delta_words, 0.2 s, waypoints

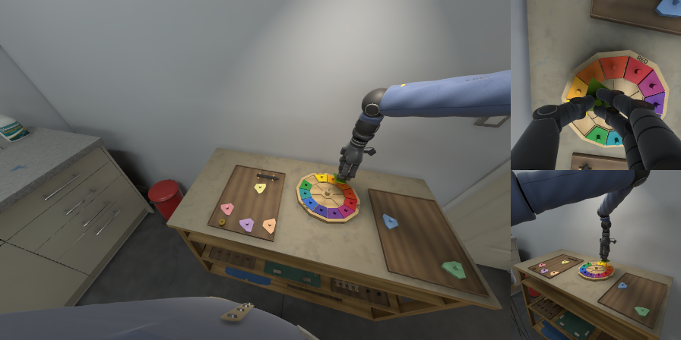R 414 593 568, 0 100 0, -16 0 -99, 0, tips 0 -13 176, 15 10 178, -15 7 177. Base. Camera 708, 0 70 71, 100 1 0

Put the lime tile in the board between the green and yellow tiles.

R left 19 away 8 ccw 9 open 1t500503499i500498499m500498499
